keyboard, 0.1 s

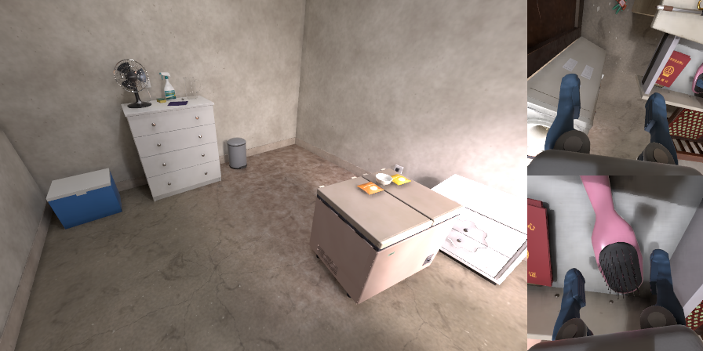R 800 742 -446, 1 100 0, -53 0 -85, 72. L 1103 515 -287, 0 100 0, -84 0 -54, 72. Base. Camera 1457, 0 51 86, 100 0 0

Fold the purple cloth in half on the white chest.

R> a1 r15 w2
